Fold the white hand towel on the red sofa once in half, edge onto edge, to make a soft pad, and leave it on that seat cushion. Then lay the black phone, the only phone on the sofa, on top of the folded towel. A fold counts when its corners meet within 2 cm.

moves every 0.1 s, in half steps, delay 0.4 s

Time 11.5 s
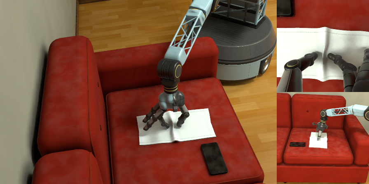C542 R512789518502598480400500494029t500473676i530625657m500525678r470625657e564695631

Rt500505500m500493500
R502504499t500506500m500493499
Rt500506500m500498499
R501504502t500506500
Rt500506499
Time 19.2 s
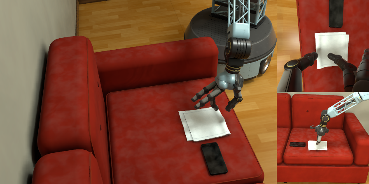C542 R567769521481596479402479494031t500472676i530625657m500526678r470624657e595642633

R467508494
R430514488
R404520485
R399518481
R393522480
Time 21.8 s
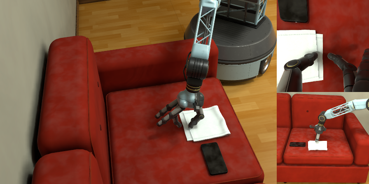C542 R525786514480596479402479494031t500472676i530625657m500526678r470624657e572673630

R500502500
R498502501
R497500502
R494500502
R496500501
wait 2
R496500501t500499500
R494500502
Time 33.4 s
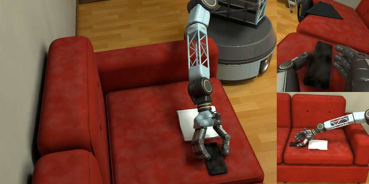C542 R551787471512558419406480472071t500451676i530546678m500546678r470546678e558706634

hold
R500502500
R500502500
hold
R500500500
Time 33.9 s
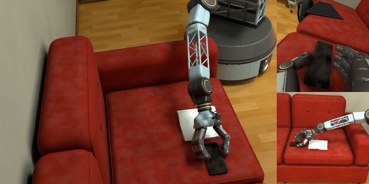C542 R551787471512558419406480472071t500452676i530546678m500546678r470546678e559706634

Rr500499500
hold
hold
R500502500
hold
R500504500
R500504500499500498500
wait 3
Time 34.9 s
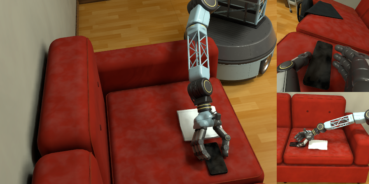C542 R551788471512558419406480472071t500452676i530546678m500546678r470546678e559706634

hold
Rt500501500i500499500m500499500r500499501
Rt500505500i500495500m500495500r500495500
Rt500508500i500492500m500492500r500492500
Rt500502500i500489500m500489500r500489500
Rt500498500i500489500m500489500r500488500
R503504500i500488500m500489500r500500499
Ri500489500m500489500r500501500
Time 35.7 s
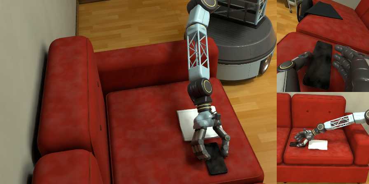C542 R551788471512557419406480472067t500453676i530543678m500543678r470545678e558707634

Ri500489500m500488500
Rt500503500i500500499m500500499r500498500
Rt500509499i500500499m500500499r500494500
R501502502t500514498i500498499m500499499r500491499
R503502500t500514497i500495499m500496499r500490499
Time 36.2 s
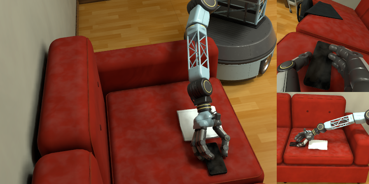C542 R551787471512557419406479472048t500453676i530525678m500525678r470544678e558707634

Rt500512498i500495499m500495499r500488499
Rt500510498i500495499m500495499r500487498
Rt500508499i500496500m500496500r500487499
Rt500508499i500496500m500496500r500487499
Ri500497500m500497500
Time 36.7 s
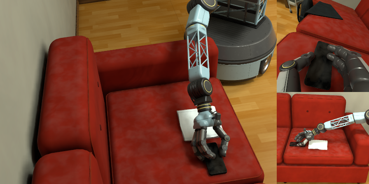C542 R551787471512557419406480472034t500465674i530521677m500522677r470543678e558706634

R502506499i500497500m500497500r500485498
Rt500509498i500497500m500497500
R500500500
hold
R502500499t500510498i500499500m500499500r500484498
R502496499t500509498r500485498
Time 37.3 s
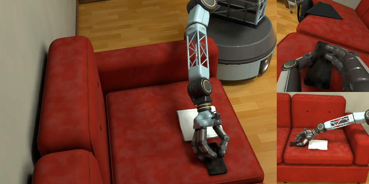C542 R551787471512557419406480472026t500467675i530516676m500516676r470542679e558706634

R502490499t500510498r500484498
R498474501t500507498i500501500m500501500r500486498
R499456506t500508498
R494440523t500510497i500500499m500500499
R492438545t500512497m500499500r500486498
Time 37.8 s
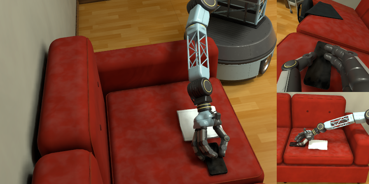C542 R551787471512557419406480472024t500466675i530513676m500514676r470541679e558706634

R487450568i500499500m500499500
R488478584500500500500
R485492594502502499500i500499500m500499500
R481496599
R482498600
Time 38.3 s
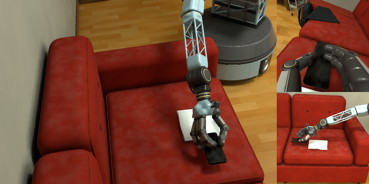C542 R550774478512557419406480473024t500466675i530513676m500514676r470541679e551690638

R482500600500500500500
R485506596
R484518592502500499500
R488534567502500499500
R495544535
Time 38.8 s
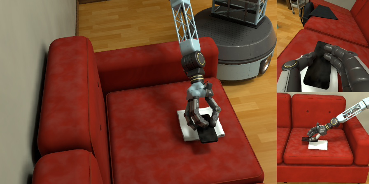C542 R545773504510557418405480474023t500466676i530513676m500513676r470541679e533670655

R501540512
hold
R500500500
hold
hold
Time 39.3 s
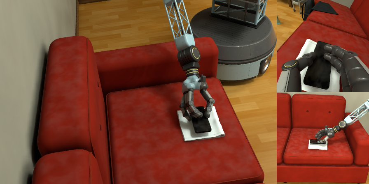C542 R543781521510557419405480475023t500466675i530513676m500513676r470541679e522669667

R500500500
R500506500
R500510500
R500510500
R500508500
R500510500
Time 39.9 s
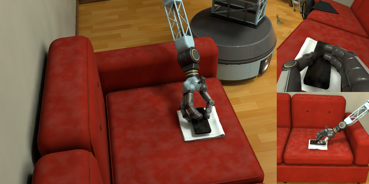C542 R542782521510557419405480475023t500466675i530513676m500513676r470541679e522670667

R500512500
R500510500
R500498500
hold
hold
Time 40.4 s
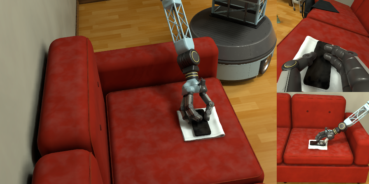C542 R542785521510557419405480475023t500466675i530513676m500513676r470541679e521673667

hold
hold
hold
Rt500510497r500488498
R501498502t500504499r500495499
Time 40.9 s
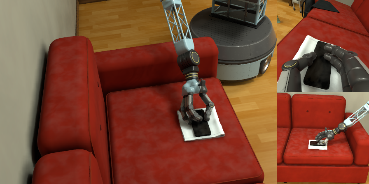C542 R542785521510557419405480475023t500466675i530513676m500513676r470541679e521673667

R501482502t500499500r500501500
R500462503i500501500m500501500
R499438506t500499500i500502500m500502500r500501500
R500426510t500495500i500510501m500510501r500503499
R497414517t500492500i500518501m500518501r500506499
R496412525t500489500i500523501m500523501r500509499
R496412529500500500500t500488500i500522501m500521501r500510499
R497418531t500487501i500518501m500517501r500511500
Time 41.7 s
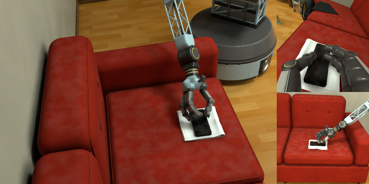C542 R543778522510557419405480475024t500466675i530513676m500514676r470542679e522666668

R497432527t500488500i500514500m500514500r500511500
R497448520t500492500i500509500m500509500r500507500
R500472510t500497500r500502500
Rr500499500
Rt500501500r500498500
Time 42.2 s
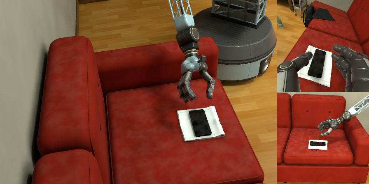C542 R542755528509557418405480475066t500452676i530542678m500541678r470553678e524646677

Rt500502500r500497500
Rr500497500
Rr500497500
Rr500497500
Rr500497500
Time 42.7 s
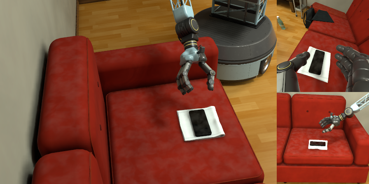C542 R541748531510557418405480475081t500446676i530550678m500550678r470559678e525640680

Rr500497500
Rr500497500
Rr500497500
hold
hold
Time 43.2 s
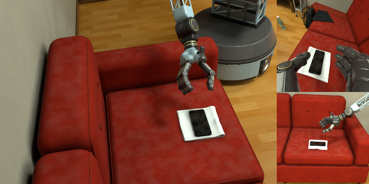C542 R541748531510557418405480475080t500447676i530550678m500550678r470554678e524640680

hold
hold
hold
hold
hold
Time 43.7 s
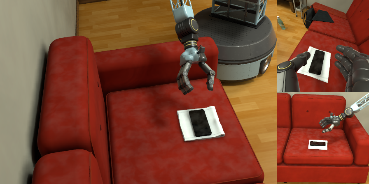C542 R541748531510557418405480475080t500447676i530550678m500550678r470553678e524640680

done
